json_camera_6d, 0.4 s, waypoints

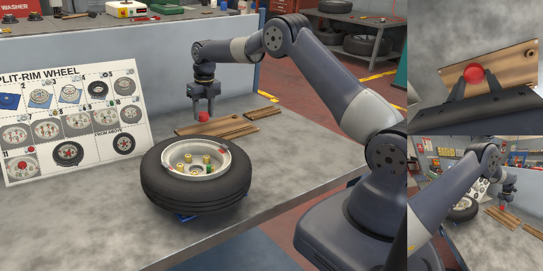R -1 -73 1208, -2 87 48, 85 -24 46, 47. Base. Camera 573, 2 -88 -48
{"arm": {"position": [-0.001, -0.073, 1.208], "rotation": [-0.524, -0.420, 0.741, 0.852, -0.242, 0.465], "gripper": 0.047}, "base": [0.000, 0.000, 0.000]}

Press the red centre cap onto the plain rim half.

{"arm": {"position": [-0.001, -0.101, 1.116], "rotation": [-0.524, -0.417, 0.743, 0.852, -0.242, 0.465], "gripper": 0.037}, "base": [0.000, 0.000, 0.000]}
